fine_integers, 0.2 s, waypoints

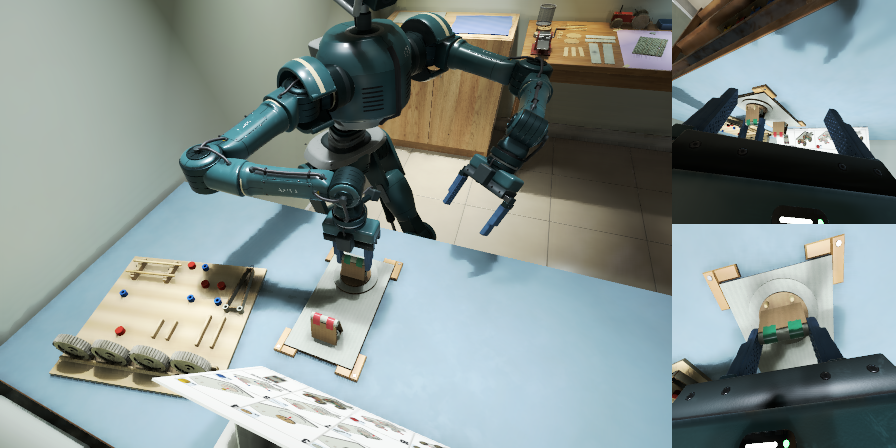R 382 -350 69, 1 1 -100, 88 48 1, 56. L 485 -107 127, -10 -56 -82, 98 -18 0, 110. Base. Camera 825 -676 712, -61 40 -69, 61 79 -9
38205,-35024,6920,15951,27017,131,5584,48496,-10724,12694,20649,17140,-6397,11000,0,0,0

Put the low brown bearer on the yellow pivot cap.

38205,-35024,6620,15951,27018,140,4787,48491,-10724,12694,20649,17140,-6398,11000,0,3,0
